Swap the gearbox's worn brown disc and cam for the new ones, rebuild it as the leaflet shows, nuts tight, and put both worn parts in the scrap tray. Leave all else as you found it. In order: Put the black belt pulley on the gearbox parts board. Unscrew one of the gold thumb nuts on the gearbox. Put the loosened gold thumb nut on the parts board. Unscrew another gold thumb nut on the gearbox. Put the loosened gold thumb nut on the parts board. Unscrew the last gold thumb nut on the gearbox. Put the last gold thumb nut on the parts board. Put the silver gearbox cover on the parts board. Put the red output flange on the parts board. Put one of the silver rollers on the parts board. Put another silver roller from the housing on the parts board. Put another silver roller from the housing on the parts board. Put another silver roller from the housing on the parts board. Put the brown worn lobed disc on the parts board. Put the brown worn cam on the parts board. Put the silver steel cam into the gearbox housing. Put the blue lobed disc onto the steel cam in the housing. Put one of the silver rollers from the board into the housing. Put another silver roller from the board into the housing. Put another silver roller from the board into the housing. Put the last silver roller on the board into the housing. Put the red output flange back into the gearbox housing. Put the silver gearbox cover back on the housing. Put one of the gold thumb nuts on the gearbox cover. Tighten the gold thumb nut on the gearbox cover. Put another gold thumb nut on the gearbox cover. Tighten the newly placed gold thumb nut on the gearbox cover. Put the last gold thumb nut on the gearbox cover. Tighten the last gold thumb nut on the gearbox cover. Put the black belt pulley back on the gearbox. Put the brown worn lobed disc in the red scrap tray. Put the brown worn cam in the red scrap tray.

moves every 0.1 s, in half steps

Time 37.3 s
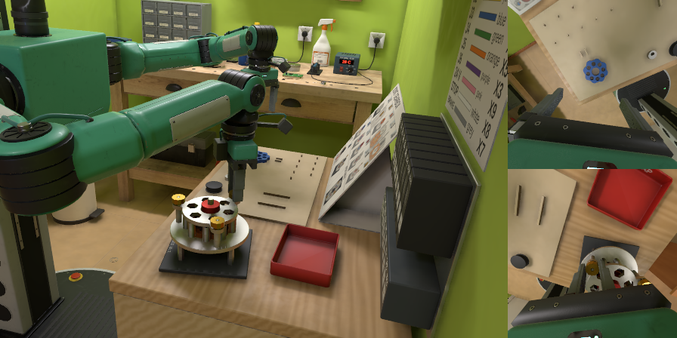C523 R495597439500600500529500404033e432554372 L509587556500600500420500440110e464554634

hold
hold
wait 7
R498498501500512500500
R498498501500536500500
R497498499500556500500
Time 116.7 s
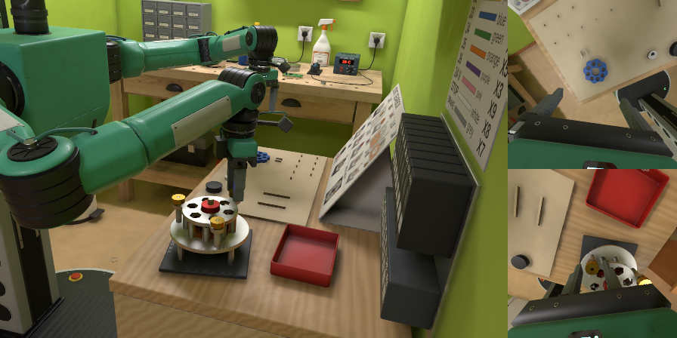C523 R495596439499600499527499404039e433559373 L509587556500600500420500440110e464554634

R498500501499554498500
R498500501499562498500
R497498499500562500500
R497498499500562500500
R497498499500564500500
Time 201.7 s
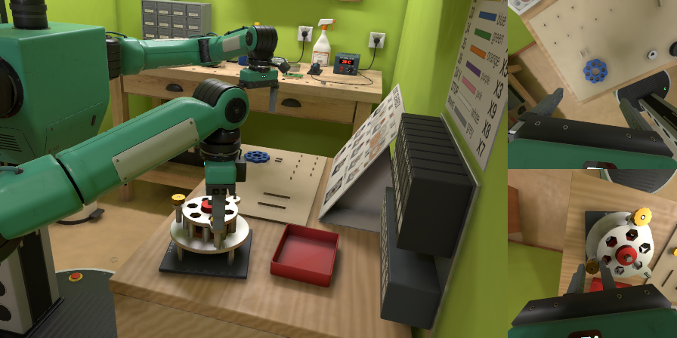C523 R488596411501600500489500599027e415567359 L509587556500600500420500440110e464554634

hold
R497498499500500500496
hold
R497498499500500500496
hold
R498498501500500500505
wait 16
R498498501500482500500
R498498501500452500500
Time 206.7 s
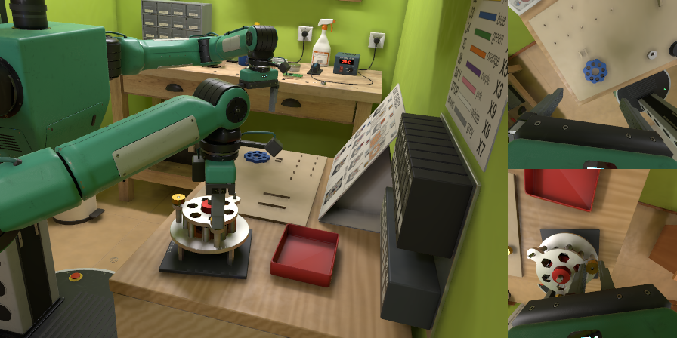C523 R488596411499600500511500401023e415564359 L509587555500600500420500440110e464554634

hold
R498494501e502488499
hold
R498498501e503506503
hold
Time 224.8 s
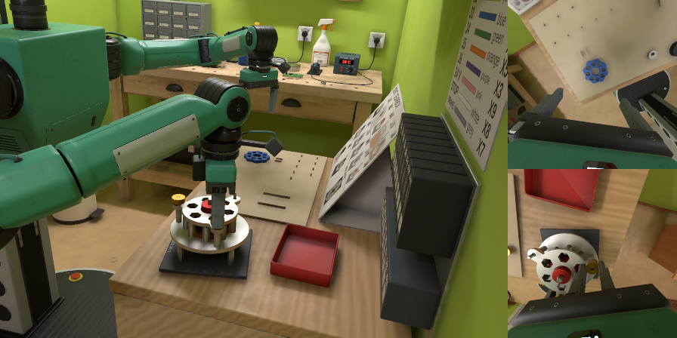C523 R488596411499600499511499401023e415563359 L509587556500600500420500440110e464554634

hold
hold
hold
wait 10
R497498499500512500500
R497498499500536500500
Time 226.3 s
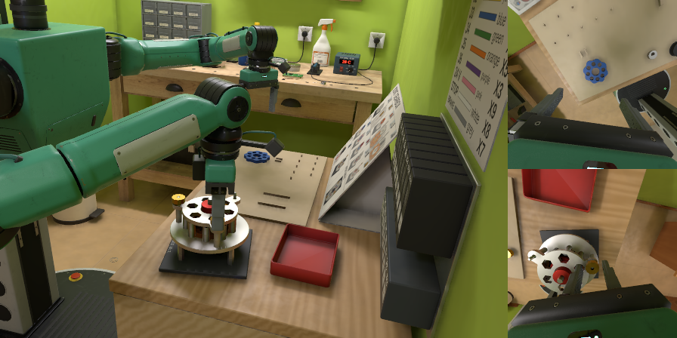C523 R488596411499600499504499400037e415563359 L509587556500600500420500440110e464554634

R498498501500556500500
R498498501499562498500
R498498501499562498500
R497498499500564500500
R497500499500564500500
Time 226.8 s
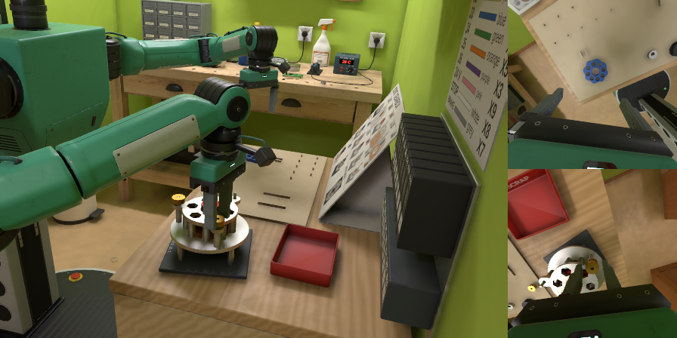C523 R488596411499600500449499414037e415564359 L509587556500600500420500440110e464554634

R498500501500562500500
R498498501498562501500
R498498501498564501500
R498498501499564498500
R498498501499562498500
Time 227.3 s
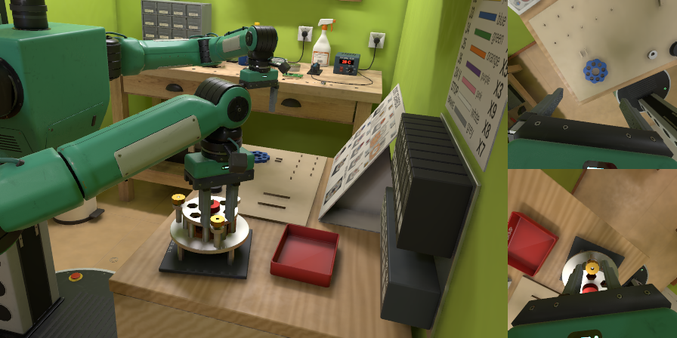C523 R488596411499600499410499456037e415564359 L509587556500600500420500440110e464554634

R497498499500562500500
R498500501500564500500
R498500501500564500500
R496498501499562498500
R497498499499562498500
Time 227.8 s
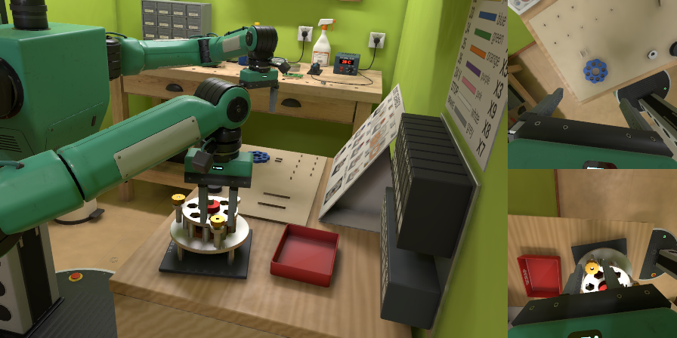C523 R488596411499600500401499512037e415565359 L509587556500600500420500440110e464554634

R497498499500564500500
R498498501500564500500
R498498501500562500500
R498498501498562501500
R498498501498564501500
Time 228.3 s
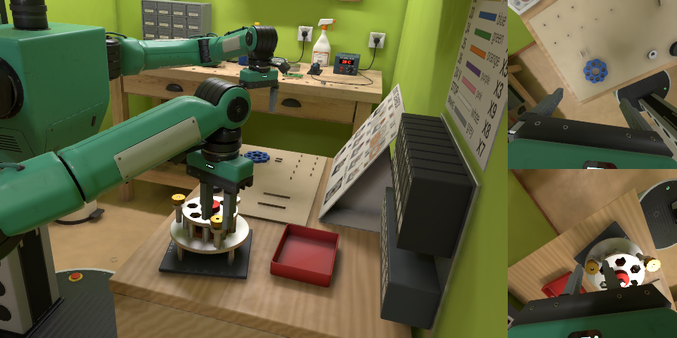C523 R488596411498600500424499565037e415566360 L509587556500600500420500440110e464554634

R498498501499564498500
R498498501499562498500
R498498501500562500500
R498500501500564500500
R497500499500564500500
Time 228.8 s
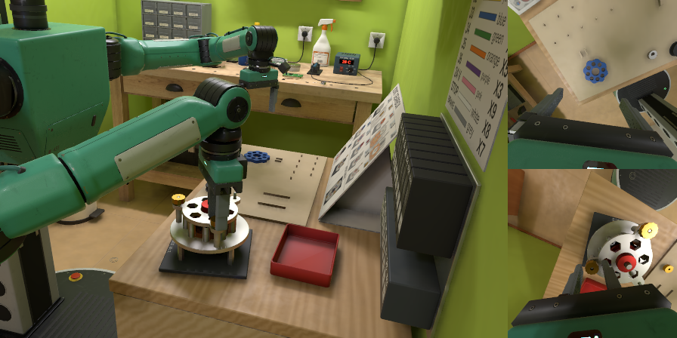C523 R488596411499600500472500596037e415567360 L509587556500600500420500440110e464554634

R497498499499550498500
R497496499500526500500
R498498501500508500500
hold
hold
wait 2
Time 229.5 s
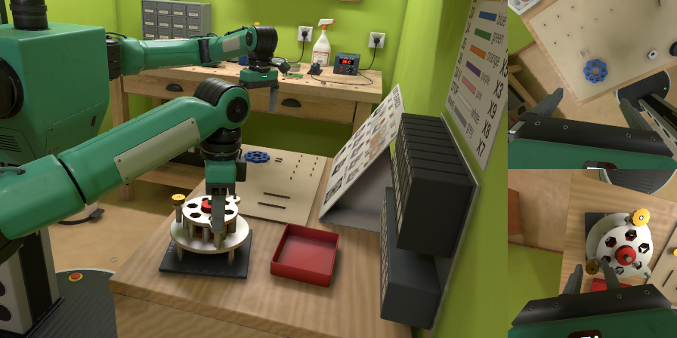C523 R488596411499600500490500599037e415568360 L509587556500600500420500440110e464554634

hold
R498498501500500500496
hold
R500498500500500500496
hold
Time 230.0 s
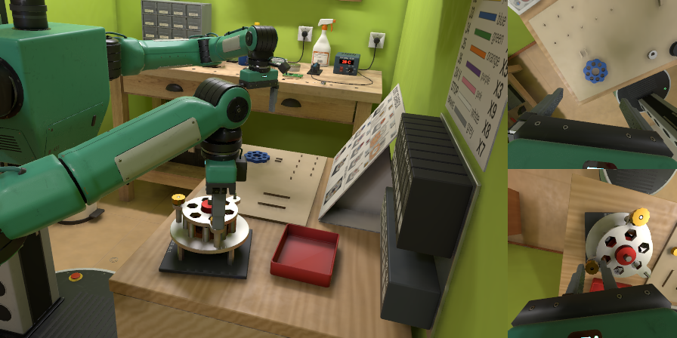C523 R488596411499600500489500599029e415568360 L509587556500600500420500440110e464554634

R497498499500500500496
hold
R497498499500500500496
R498498501
R498498501499500498496
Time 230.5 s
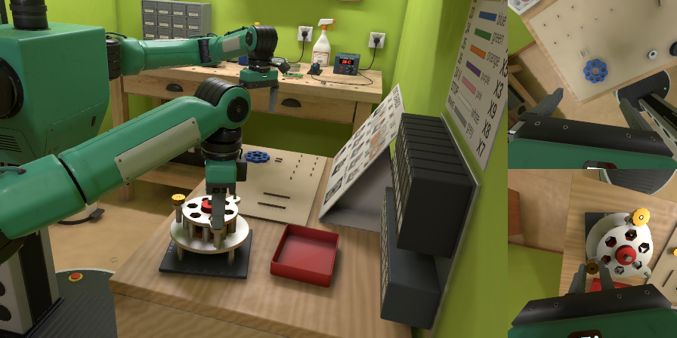C523 R488596411499600500489500599024e415568360 L509587556500600500420500440110e464554634

hold
R498498501500500500496
hold
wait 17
R498498501500494500500
R498498501500482500500
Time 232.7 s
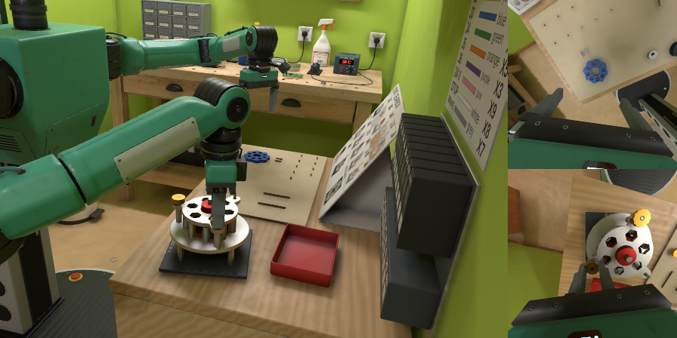C523 R488596411499600500486500599024e415568360 L509587556500600500420500440110e464554634

R498498501500472500500
R498498501500468500500
R498498501500468500500
R498498501500468500500
R498498501500468500500
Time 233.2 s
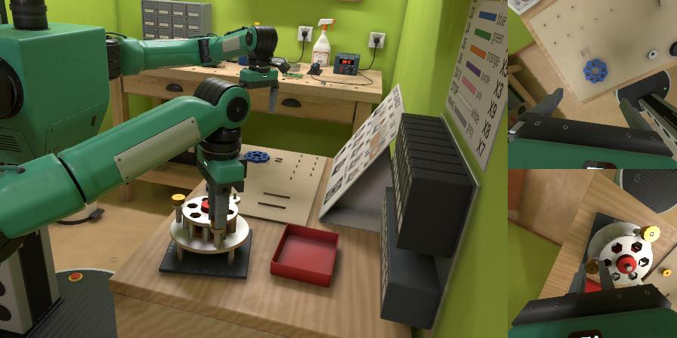C523 R488596411499600500459500591024e415567360 L509587556500600500420500440110e464554634

R498498501500468500500
R498498501500470500500
R498498501500470500500
R498498501500468500500
R498498501500468500500
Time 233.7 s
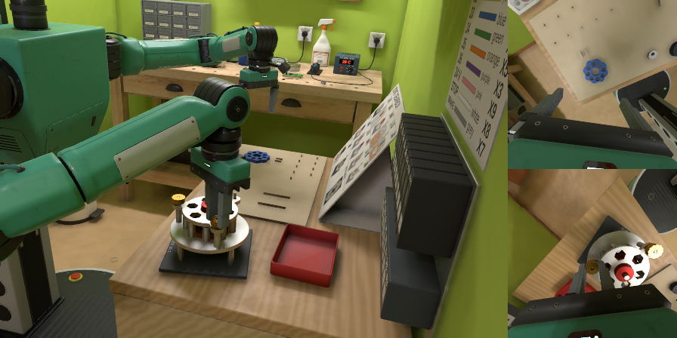C523 R488596411499600500434500575024e415567360 L509587556500600500420500440110e464554634

R498498501500468500500
R498498501501468502500
R498498501501468502500
R498498501500470500500
R498498501502470499500
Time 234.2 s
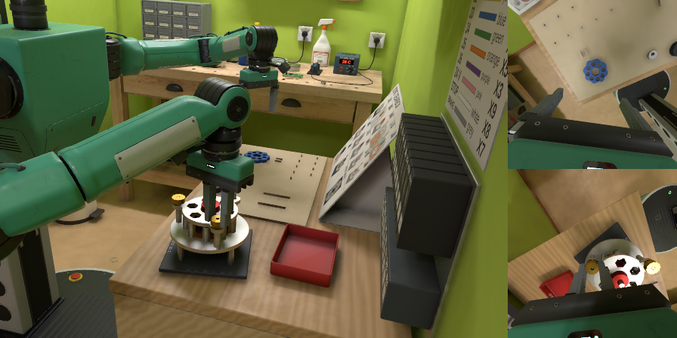C523 R488596411499600499417500556024e415566360 L509587556500600500420500440110e464554634

R498498501502468499500
R498498501500474500500
R498498501500486500500
hold
hold
R498498501500498500500
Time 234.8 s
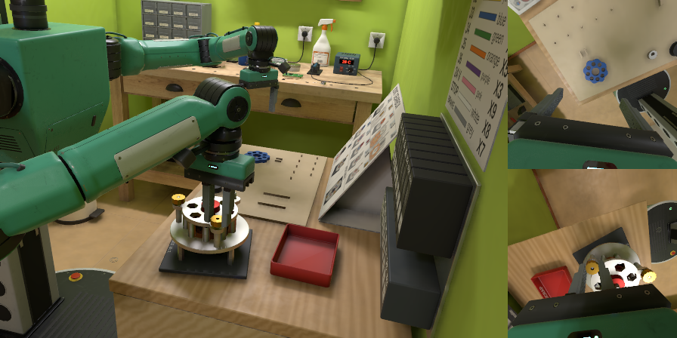C523 R488596411499600499408499540024e415566360 L509587556500600500420500440110e464554634

R498498501500472500500
R498498501500444500500
R498498501501428502500
R498498501503424501500
R498498501503424501500
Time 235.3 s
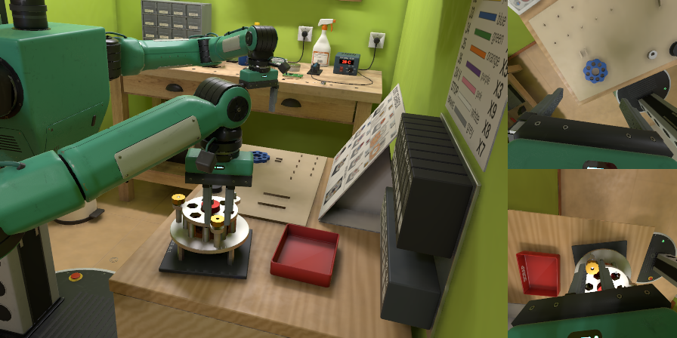C523 R488596411499600500400499493024e415566359 L509587556500600500420500440110e464554634

R498498501500424500500
R498498501500424500500
R498498501500424500500
R498498501500424500500
R498498501501424502500
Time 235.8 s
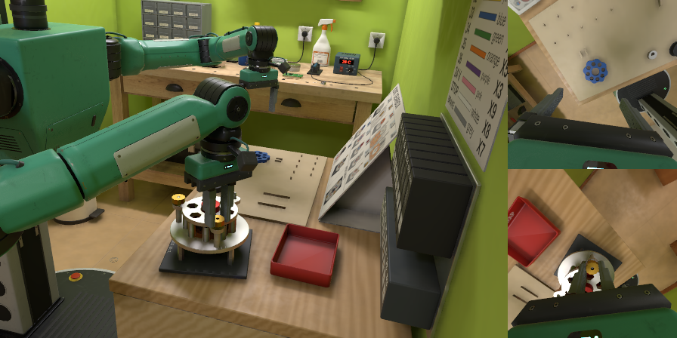C523 R488596411499600499428499431024e415565359 L509587556500600500420500440110e464554634

R498498501501424502500
R498498501501424502500
R498498501500424500500
R498498501502424499500
R498498501503426501500
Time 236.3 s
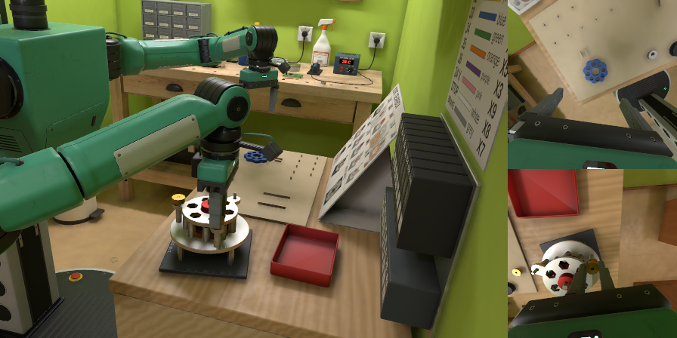C523 R488596411499600499489499401024e415564359 L509587556500600500420500440110e464554634

R498498501500452500500
R498498501500482500500
hold
hold
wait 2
R498496501e502490499
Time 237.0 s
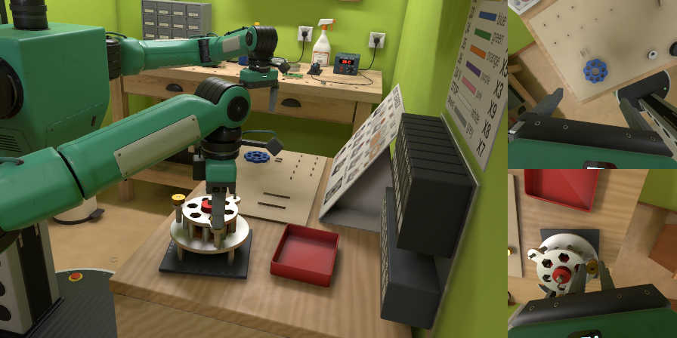C523 R488596411499600499510499401024e415564359 L509587556500600500420500440110e464554634

hold
R498494501e502486499
R498498501e503502503
hold
hold
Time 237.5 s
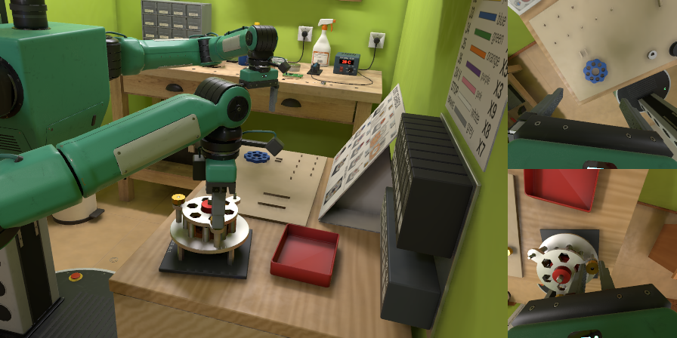C523 R488596411499600499510499401024e415563359 L509587556500600500420500440110e464554634

hold
hold
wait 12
R498498501500500500514
hold
hold
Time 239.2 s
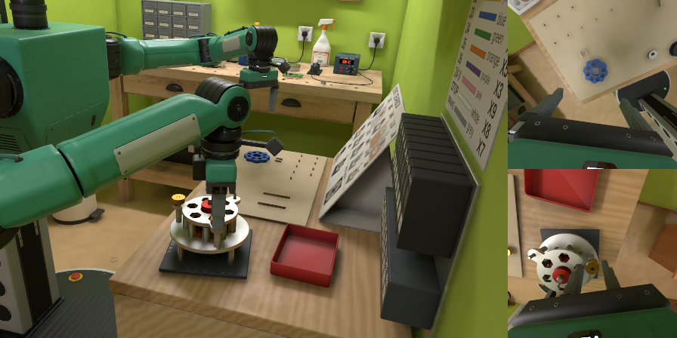C523 R488596411499600499510499401038e415563359 L509587556500600500420500440110e464554634

hold
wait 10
R497498499500510500500
R497498499500534500500
R498498501500554500500
R498498501499562498500
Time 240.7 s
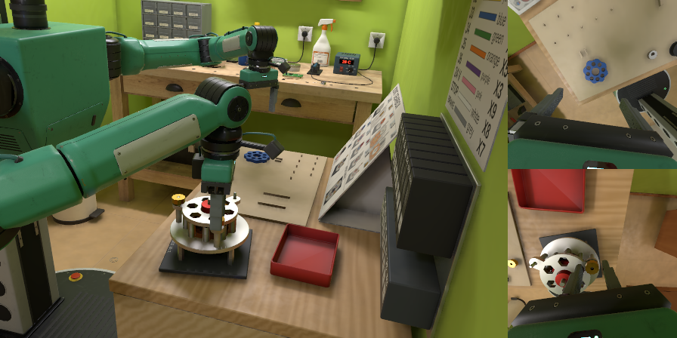C523 R488596411499600499489499401038e415563359 L509587556500600500420500440110e464554634

R498498501499562498500
R497500499500562500500
R497500499500564500500
R498498501500564500500
R496498501498562501500
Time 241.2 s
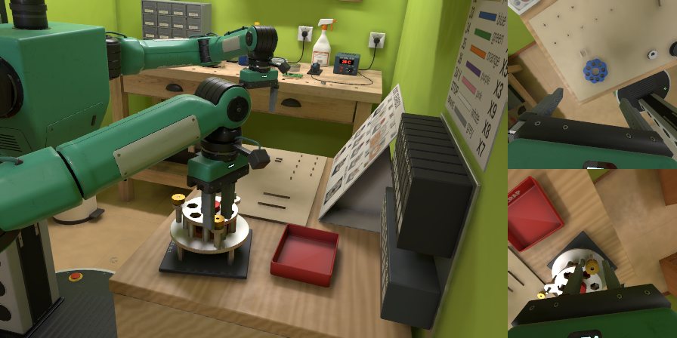C523 R488596411499600500436499423038e415564359 L509587556500600500420500440110e464554634

R498498501498562501500
R498498501499564498500
R498498501499564498500
R497500499500562500500
R498498501500562500500
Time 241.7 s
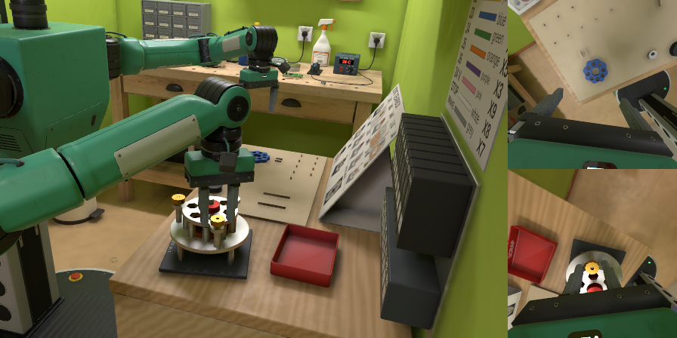C523 R488596411499600499404499471038e415565359 L509587556500600500420500440110e464554634

R498498501500564500500
R498498501499564498500
R499498498499562498500
R497498499500562500500
R498498501500564500500
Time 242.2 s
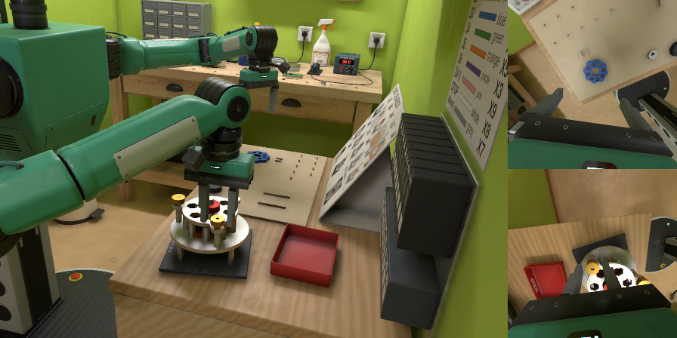C523 R488596411499600500404499528038e415566359 L509587556500600500420500440110e464554634

R499498503500564500500
R498498501499562498500
R498500501498562501500
R498500501498564501500
R498498501500564500500
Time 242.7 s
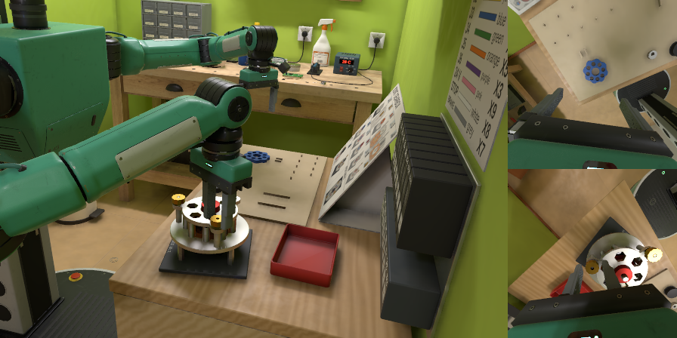C523 R488596411499600500436499577038e416567360 L509587556500600500420500440110e464554634

R497498499499562498500
R497498499499562498500
R498498501500564500500
R498498501500554500500
R498498501500530500500
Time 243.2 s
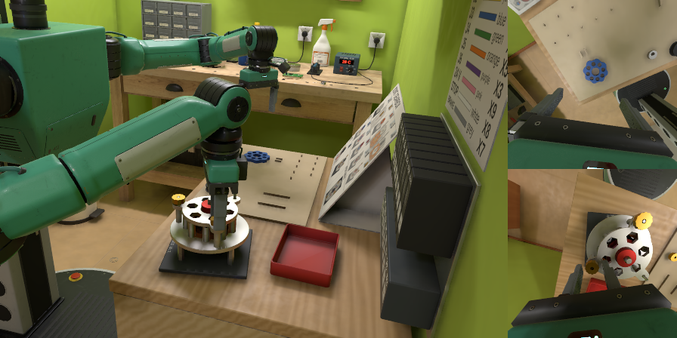C523 R488596411499600500486500599038e416568360 L509587556500600500420500440110e464554634

hold
R497498499
hold
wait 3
R497498499500500500496
hold
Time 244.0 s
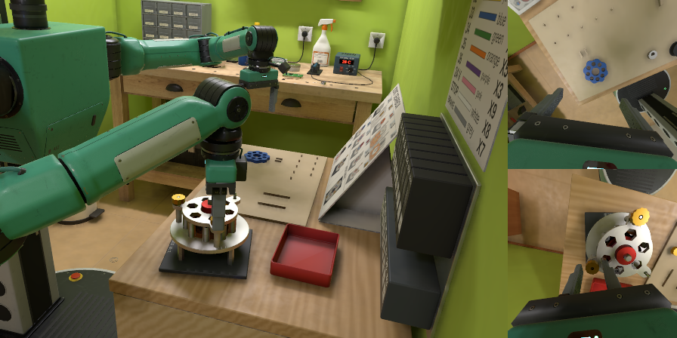C523 R488596411499600500490500599038e415568360 L509587556500600500420500440110e464554634

R498498501500500500496
hold
R498498501500500500496
hold
R498498501499500498496
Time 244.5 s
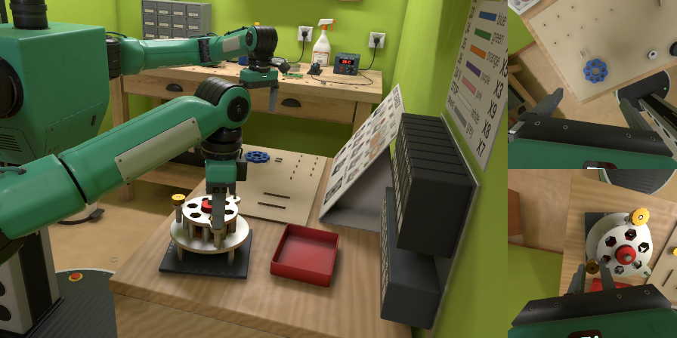C523 R488596411499600500490500599026e416568360 L509587556500600500420500440110e464554634

hold
R498498501500500500496
hold
R498498501500500500496
hold
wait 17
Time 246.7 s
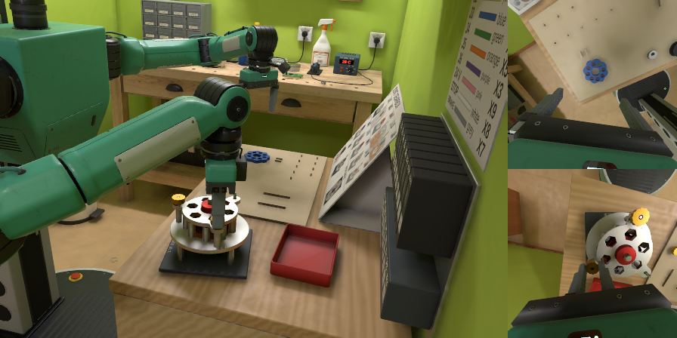C523 R488596411499600500490500599024e415568360 L509587556500600500420500440110e464554634

R498498501500488500500
R498498501500456500500
R498498501500430500500
R498498501500420500500
R498498501500418500500
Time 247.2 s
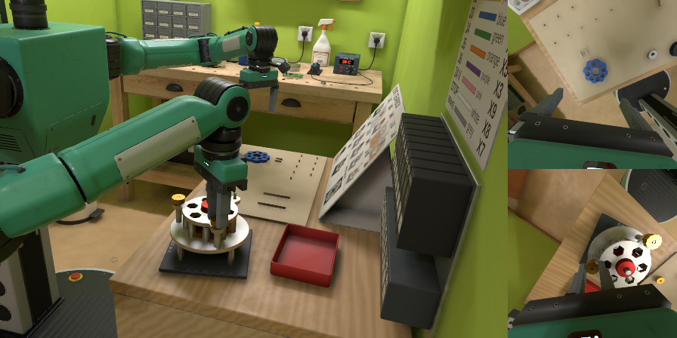C523 R488596411499600500443500582024e415567360 L509587556500600500420500440110e464554634

R498498501501418502500
R498498501501418502500
R498498501502420499500
R498498501502420499500
R498498501503418501500
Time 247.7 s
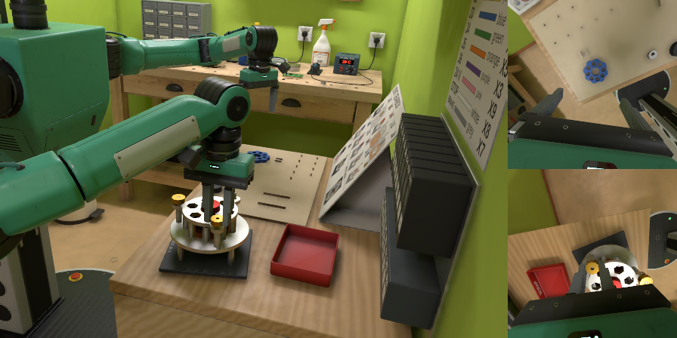C523 R488596411499600499402499522024e415566360 L509587556500600500420500440110e464554634

R498498501501418502500
R498498501501418502500
R498498501501418502500
R498498501501418502500
R498498501500418500500
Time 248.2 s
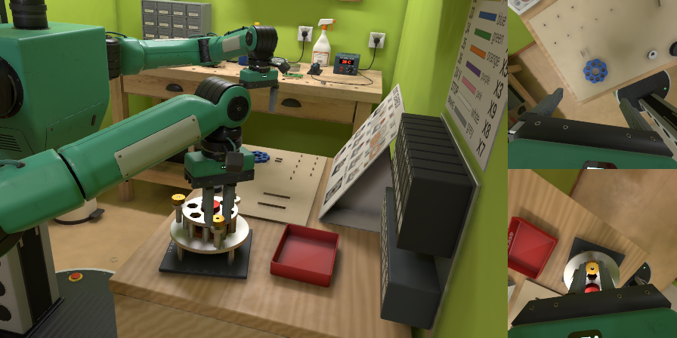C523 R488596411499600499414499449024e415565360 L509587556500600500420500440110e464554634

R497498499500418500500
R497498499501418502500
R498498501501420502500
R498498501501420502500
R498498501502418499500
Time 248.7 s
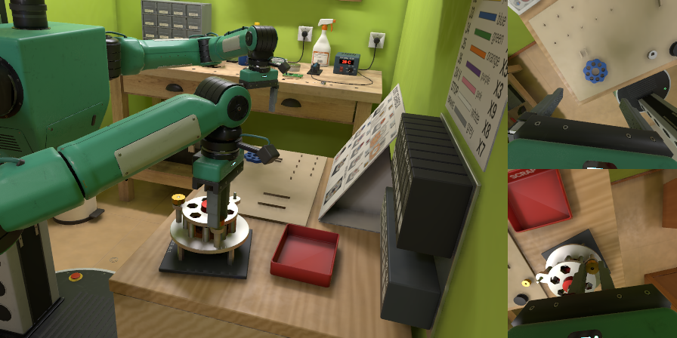C523 R488596411499600499471499404024e415564359 L509587556500600500420500440110e464554634

R498498501502418499500
R497498499500430500500
R497498499500462500500
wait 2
R498498501500500500500
hold
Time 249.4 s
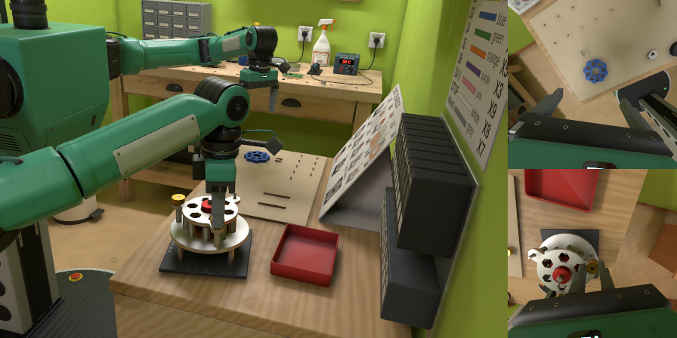C523 R488596411499600499510499401024e415564359 L509587556500600500420500440110e464554634

Re502492499
R498496501
hold
Re500488500
R498498501e503502501 Le503502497
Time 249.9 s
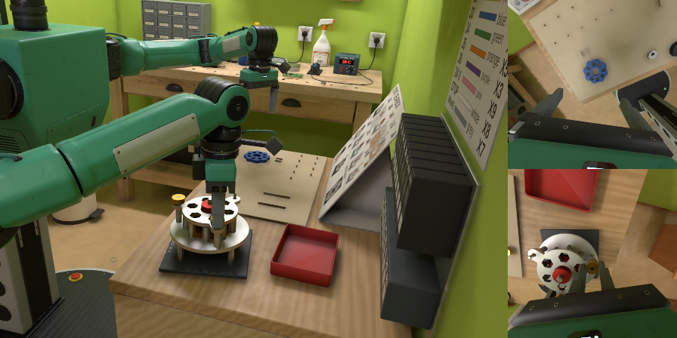C523 R488596411499600499510499401024e415562359 L509587556499600500420500440110e464554634

hold
hold
hold
hold
L498500501
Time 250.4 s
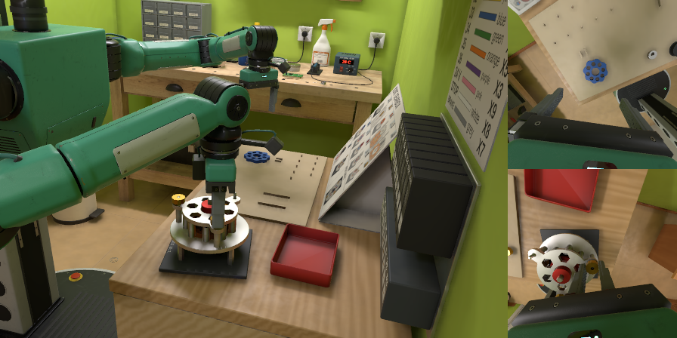C523 R488596411499600499510499401024e415563359 L509587556500600500420500440110e464555634

hold
hold
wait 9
R498498501500500500515
R498498501500500500513
hold
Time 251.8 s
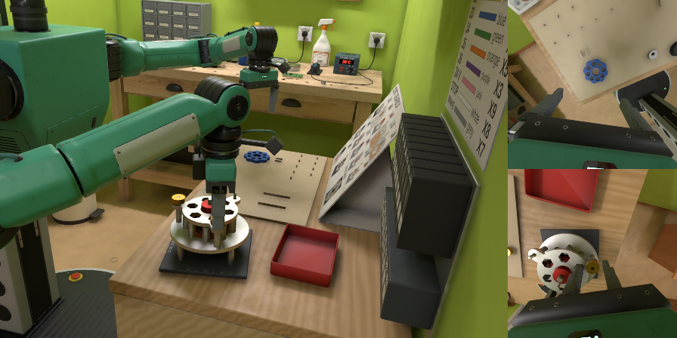C523 R488596411499600499510499401037e415563359 L509587556500600500420500440110e464555634

hold
hold
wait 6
R497498499500514500500
R497498499500538500500
R498498501500556500500
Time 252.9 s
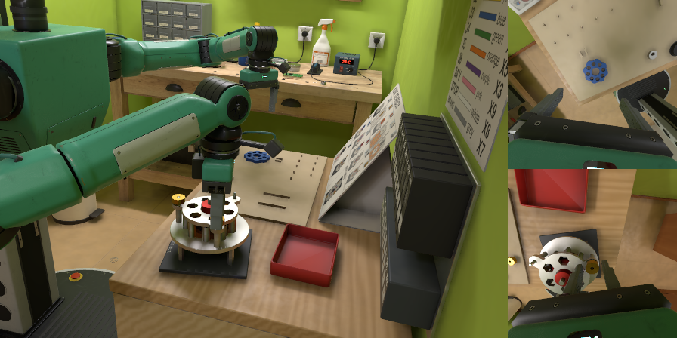C523 R488596411499600499492499400037e415563359 L509587556500600500420500440110e464555634

R498498501499562498500
R498498501499564498500
R497500499500564500500
R497500499500564500500
R498498501500562500500
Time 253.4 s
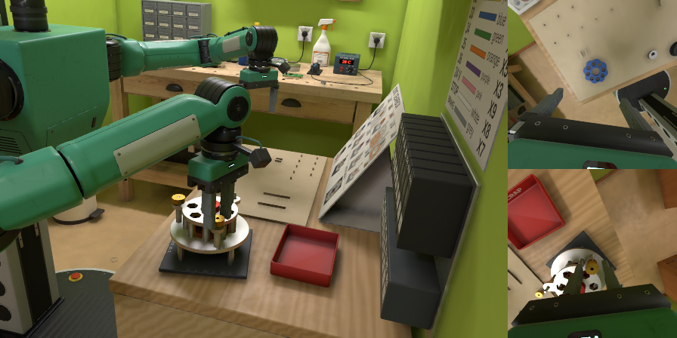C523 R488596411499600499438499421037e415564359 L509587556500600500420500440110e464555634

R496498501500562500500
R498498501498564501500
R498498501498564501500
R498498501499562498500
R498498501499562498500
